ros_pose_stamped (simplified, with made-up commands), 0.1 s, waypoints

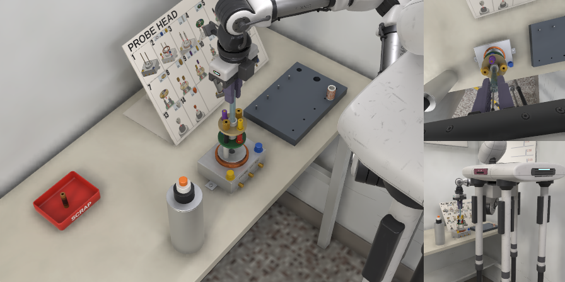R 601 42 255, 1 0 -100, 11 -99 0, 13. Base. Camera -97 766 1258, 48 -45 -76, -70 -72 -1
pose: {position: {x: 0.6015, y: 0.0420, z: 0.2549}, orientation: {x: -0.998, y: -0.055, z: -0.003, w: 0.002}}
gripper: {position: 0.0128}
base: {forward: 0.0000, left: 0.0000, turn_left: 0.000}

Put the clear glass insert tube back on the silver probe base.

pose: {position: {x: 0.6015, y: 0.0420, z: 0.2509}, orientation: {x: -0.999, y: -0.051, z: -0.001, w: -0.002}}
gripper: {position: 0.0095}
base: {forward: 0.0005, left: 0.0004, turn_left: 0.000}
